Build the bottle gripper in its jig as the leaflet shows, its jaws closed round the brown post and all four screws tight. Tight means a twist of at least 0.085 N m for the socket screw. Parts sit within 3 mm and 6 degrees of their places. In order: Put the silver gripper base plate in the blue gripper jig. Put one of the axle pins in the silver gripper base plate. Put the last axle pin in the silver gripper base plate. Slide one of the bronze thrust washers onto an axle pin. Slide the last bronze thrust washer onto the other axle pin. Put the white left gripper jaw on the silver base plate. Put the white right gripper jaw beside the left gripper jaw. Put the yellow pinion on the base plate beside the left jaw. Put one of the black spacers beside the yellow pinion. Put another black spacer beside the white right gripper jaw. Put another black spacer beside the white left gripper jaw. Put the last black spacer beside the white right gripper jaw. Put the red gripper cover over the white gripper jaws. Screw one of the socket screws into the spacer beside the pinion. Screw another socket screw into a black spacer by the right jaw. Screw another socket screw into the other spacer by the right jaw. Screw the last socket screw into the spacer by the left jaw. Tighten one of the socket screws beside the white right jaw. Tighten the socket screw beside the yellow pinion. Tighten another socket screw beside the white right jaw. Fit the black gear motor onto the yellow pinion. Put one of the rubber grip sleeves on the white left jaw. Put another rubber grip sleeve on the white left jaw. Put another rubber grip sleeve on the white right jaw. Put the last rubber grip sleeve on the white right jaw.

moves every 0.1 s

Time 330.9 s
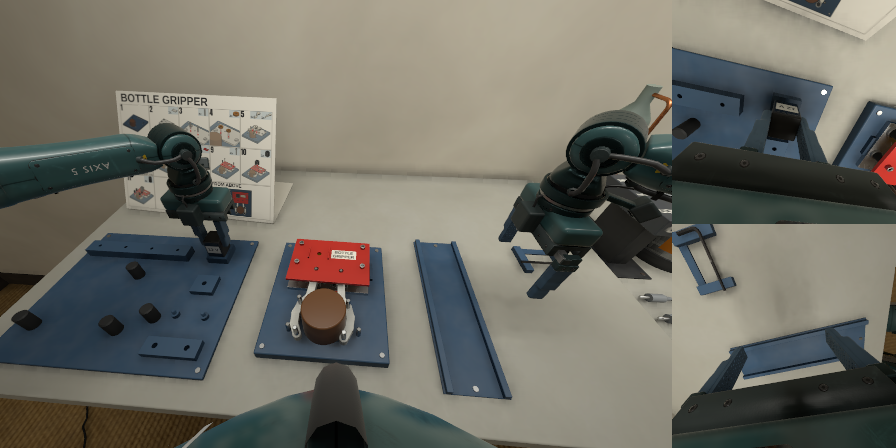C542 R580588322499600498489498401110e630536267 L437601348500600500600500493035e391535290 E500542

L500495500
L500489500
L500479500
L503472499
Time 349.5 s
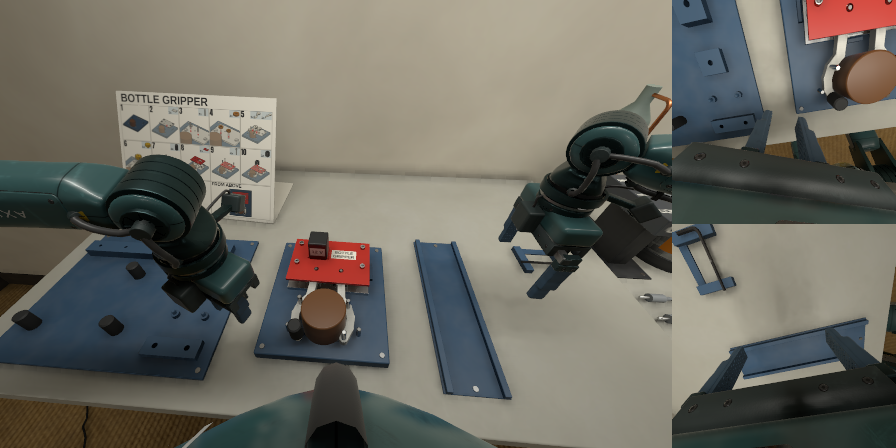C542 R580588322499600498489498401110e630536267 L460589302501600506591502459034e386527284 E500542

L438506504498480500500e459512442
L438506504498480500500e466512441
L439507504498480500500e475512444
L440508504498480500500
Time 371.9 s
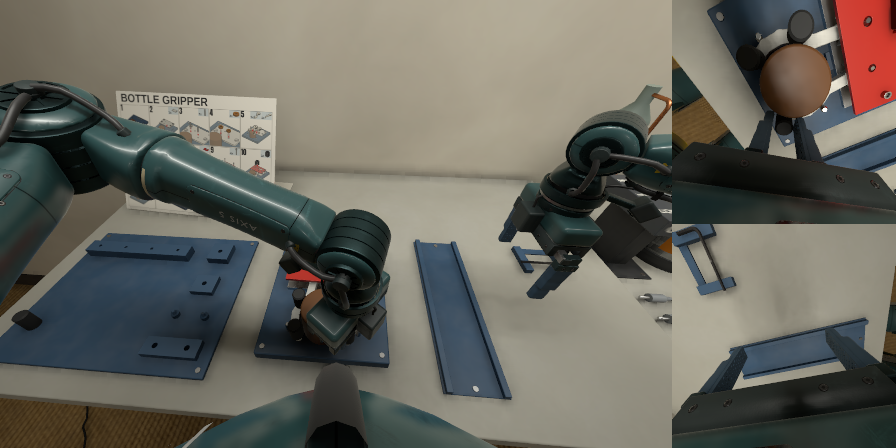C542 R580588322499600498489498401110e630536267 L506601298500600508566494575028e436526310 E500542

L500500500
L500499500
L500495500
L500489499
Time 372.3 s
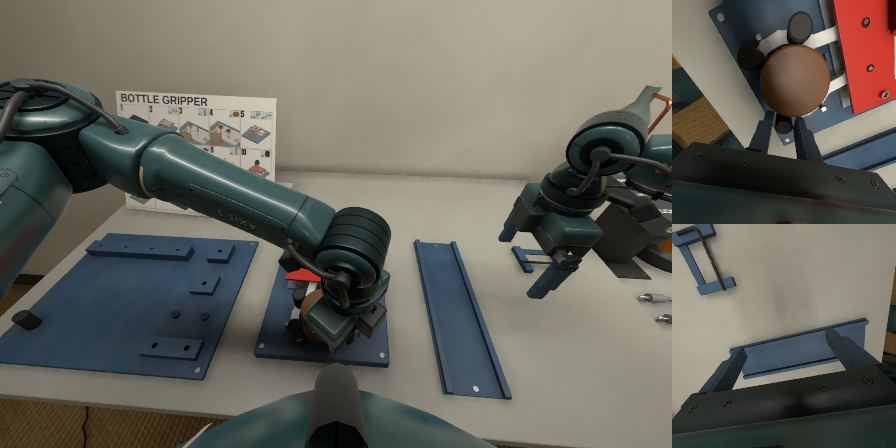C542 R580588322499600498489498401110e630536267 L506600298500600508565494575029e435525310 E500542

L499478499
L495470499
L484471501500498500500
L472479503499497500500
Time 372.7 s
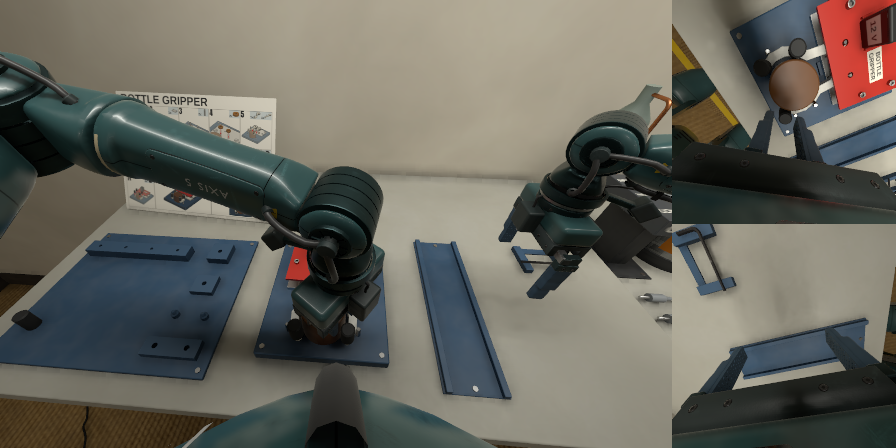C542 R580588322499600498489498401110e630536267 L501588298500600508564494577029e431520308 E500542

L456489504499496500500
L445499505499496500505
L438504505499495500500
L436505504499495500500e436507463
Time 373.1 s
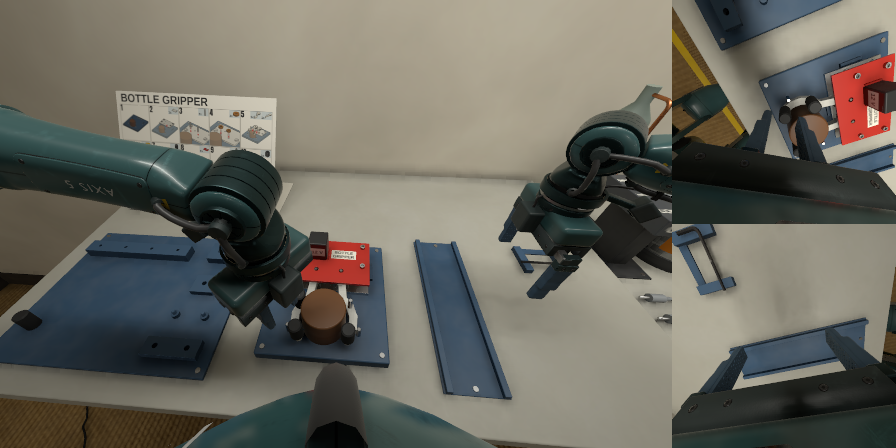C542 R580588322499600498489498401110e630536267 L481587300500600507560494580034e407521300 E500542

L435505504499495501500
L436504505499495501500
L435505505499495500500
L434505504499495500500
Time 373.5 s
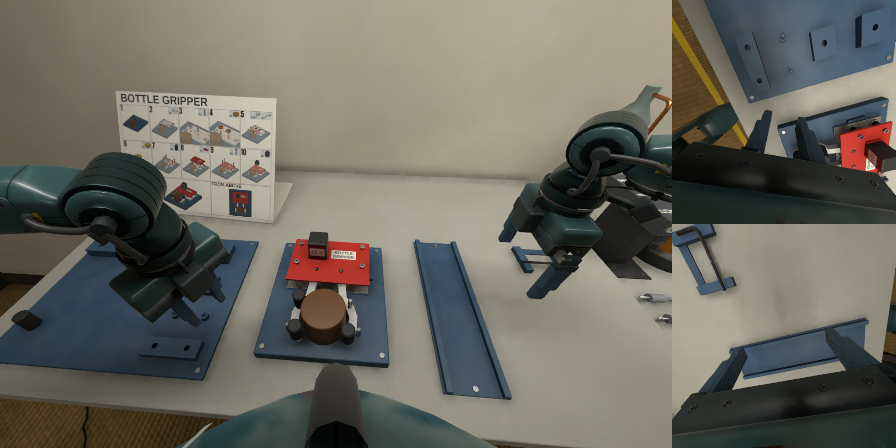C542 R580588322499600498489498401110e630536267 L450589302501600506553495585034e381527277 E500542

L435505504498496501500
L435505505498496501500
L435505505499495501500
L435505505499495501500
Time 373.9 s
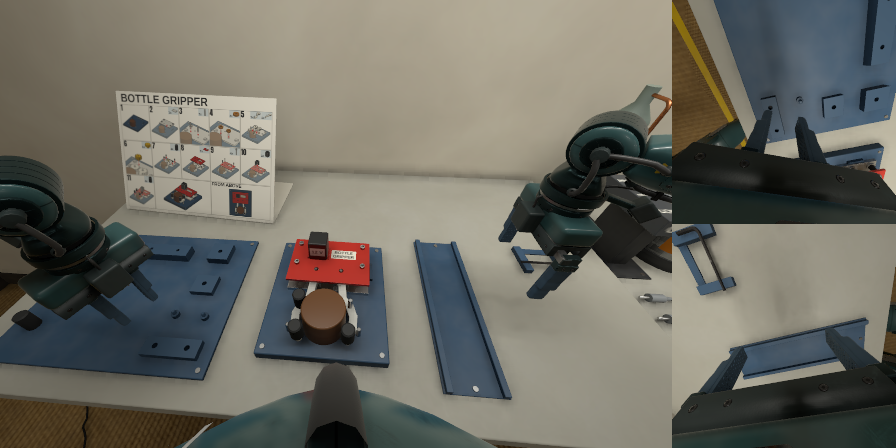C542 R580588322499600498489498401110e630536267 L422591303501600504547496588034e369535251 E500542

L435505505499495501500
L435505505498495501500
L435506505498495501500
L435507505499495500500
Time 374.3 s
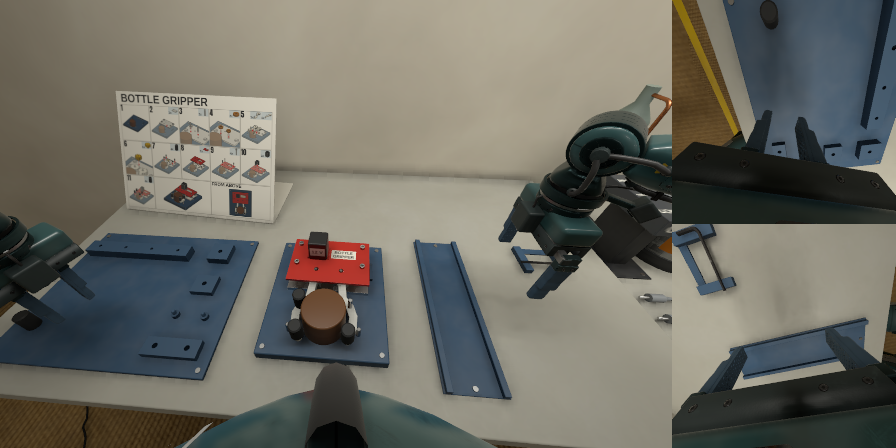C542 R580588322499600498489498401110e630536267 L395594305501600501541498591034e367539235 E500542

L437507505499495500500e501506486
L440508505499496501500e501504493
L448510504499496501500e501502498
L459512504499496501500e501499502
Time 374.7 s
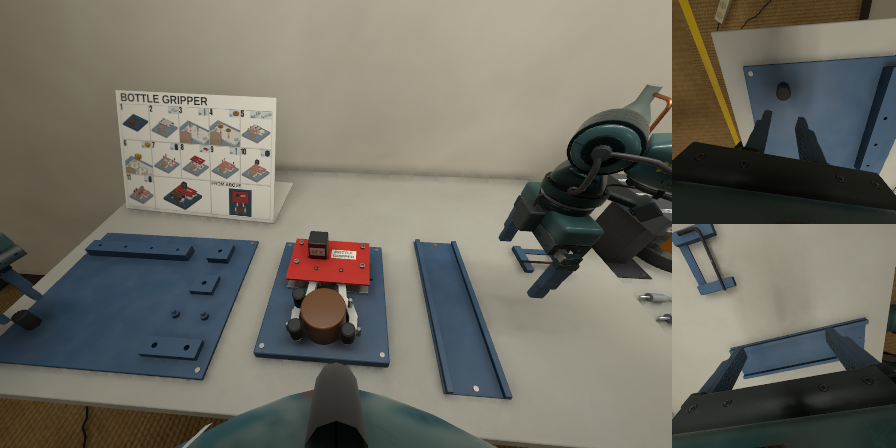C542 R580588322499600498489498401110e630536267 L373597306501600500535499594034e367540231 E500542

L474512503e500500504
L488510502500498501500
L496507501
L499504501
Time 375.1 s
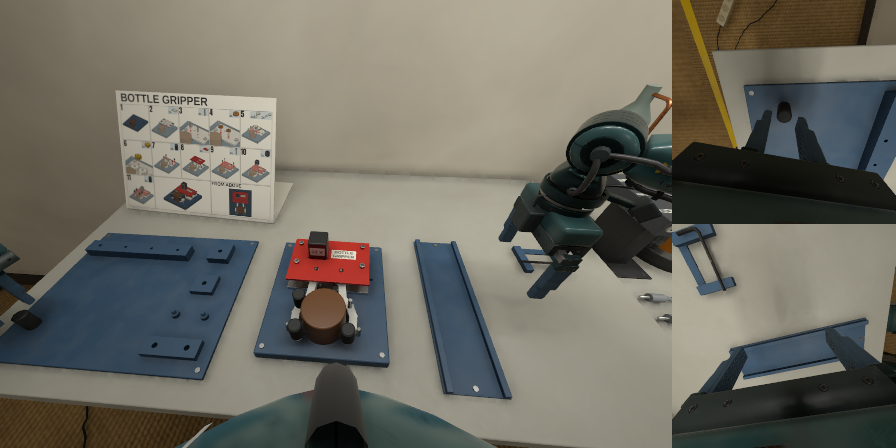C542 R580588322499600498489498401110e630536267 L366601307501600500532500595034e367541232 E500542

hold
hold
L500500500
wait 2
L500504500
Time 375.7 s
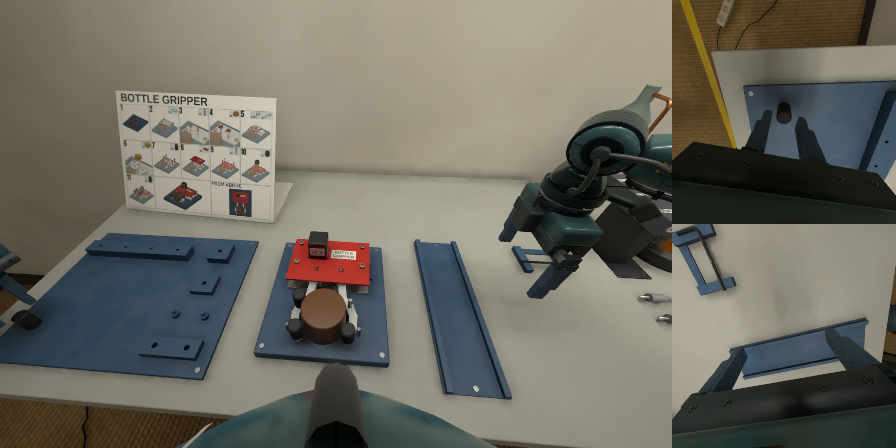C542 R580588322499600498489498401110e630536267 L366602307500600500532500595034e367540232 E500542

L500507500
L500511501
L500512500
L500510500
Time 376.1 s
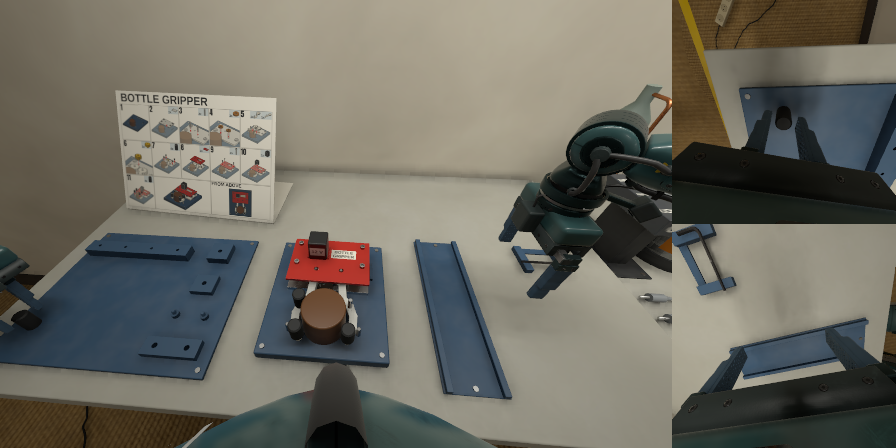C542 R580588322499600498489498401110e630536267 L366606307500600500532500595034e367540233 E500542

L500505500
L501502500
hold
L500500500
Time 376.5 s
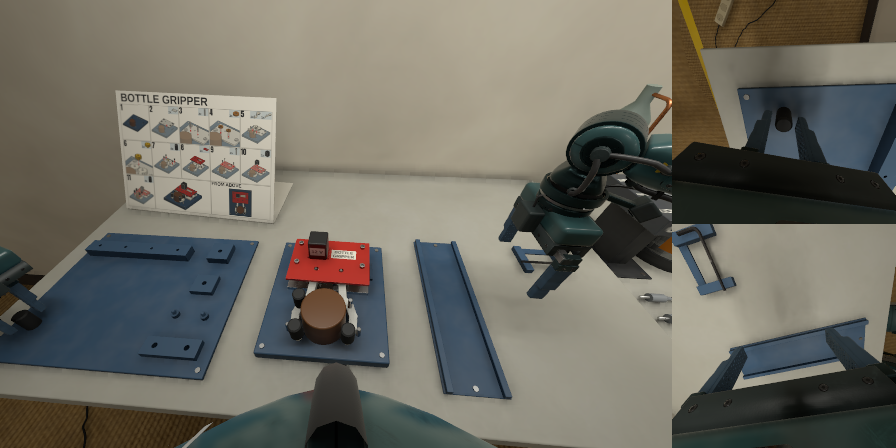C542 R580588322499600498489498401110e630536267 L366607307500600500532500595034e367540233 E500542

L499500500500500500466
hold
L500500500
hold
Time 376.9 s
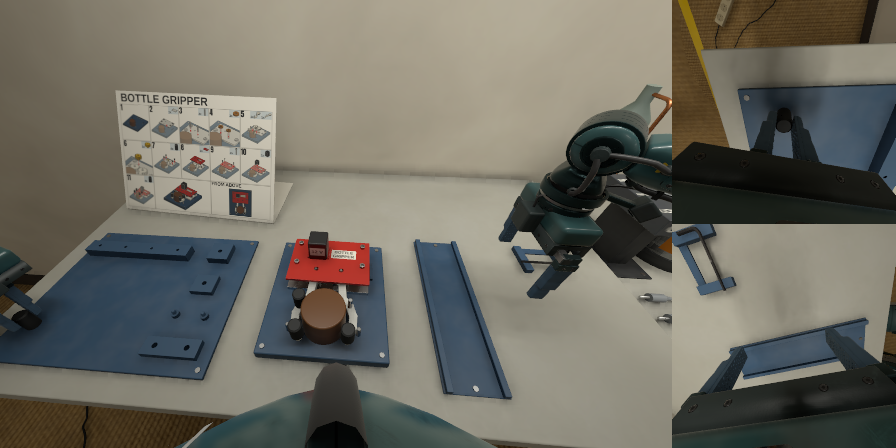C542 R580588322499600498489498401110e630536267 L366607307500600500532500595022e367540233 E500542

hold
hold
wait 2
L500496500
L502491500
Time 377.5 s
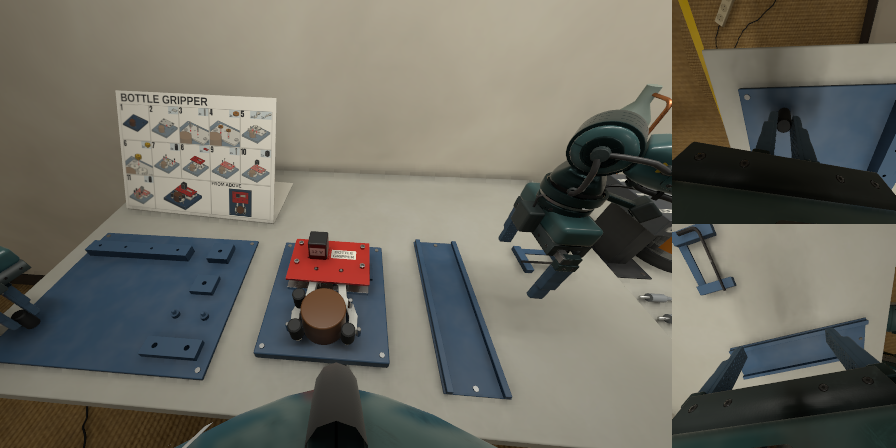C542 R580588322499600498489498401110e630536267 L366606307500600500532500595019e367540233 E500542

L508485500500498500500
L516481500500496500500
L531481501501494500500
L545484501501492500500
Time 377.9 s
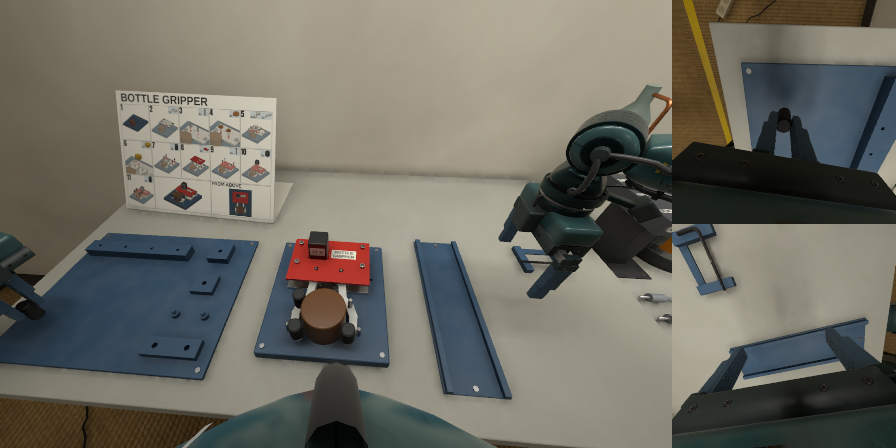C542 R580588322499600498489498401110e630536267 L376599307500600501526499597019e367540232 E500542

L554486501501491500500
L559487501501491499500
L562489501501491499500
L562490502501491499500
